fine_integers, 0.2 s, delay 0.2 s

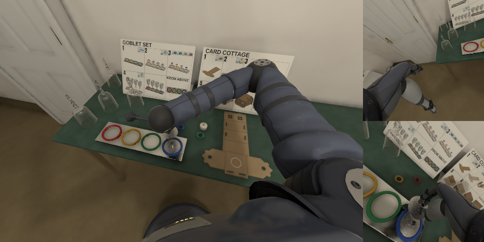R 450 -90 92, 0 -1 -100, 89 -46 0, 7, tips 15 36 124, 24 58 125, 6 59 125, -10 43 56, -22 42 51. L 379 478 314, 0 0 -100, -100 0 0, 96, tips 15 12 123, 21 -106 124, 4 -106 125, -13 -107 122, -28 -104 102. Base. Head -20 51. Camera 121 -26 562, 59 -21 -78, -34 -94 0
45011,-8964,9168,26842,16244,-83,719,1535,3600,12372,2353,5782,12531,593,5856,12482,-967,4326,5569,-2172,4181,5060,37911,47823,31385,22200,-22213,6,9600,1502,1197,12309,2112,-10565,12424,400,-10619,12530,-1256,-10691,12154,-2816,-10436,10223,0,0,0,-3505,8968

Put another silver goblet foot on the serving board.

46097,-1238,6707,25837,17940,49,0,1644,4372,12166,2279,5426,12402,593,5631,12377,-1018,4283,5582,-2172,4181,5160,37914,47799,31438,22194,-22220,11,9600,1502,1197,12309,2112,-10565,12424,400,-10619,12530,-1256,-10691,12154,-2817,-10436,10223,2,0,0,-3499,8968
